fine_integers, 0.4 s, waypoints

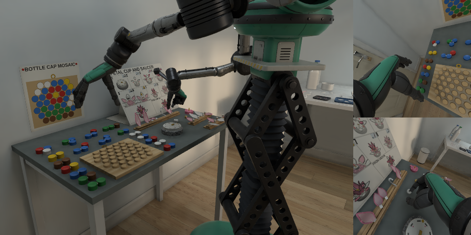R 276 -425 99, 27 -26 -93, -67 -74 1, 9, tips 15 30 124, 16 64 125, 6 43 73, -10 40 65, -21 39 59. L 550 15 247, 0 0 -100, -100 0 0, 96, tips 15 12 123, 21 -106 124, 4 -106 125, -13 -107 122, -28 -104 102. Base. Camera 392 851 476, -11 -94 -32, -99 11 1
27626,-42514,9933,27492,-10568,5299,851,1522,3041,12428,1562,6435,12501,629,4349,7310,-977,4034,6504,-2119,3917,5855,54989,1454,24653,22214,-22200,-17,9600,1511,1200,12309,2107,-10568,12422,401,-10623,12529,-1250,-10687,12155,-2812,-10440,10220,0,0,0

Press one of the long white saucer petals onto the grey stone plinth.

12308,-44701,7014,29322,-10790,-685,991,1512,2876,12447,1535,6424,12471,594,4350,7466,-962,4036,6625,-2095,3890,6014,54997,1469,24647,22226,-22197,-18,9600,1511,1200,12309,2107,-10568,12422,401,-10623,12529,-1250,-10687,12155,-2812,-10440,10220,13,-14,1
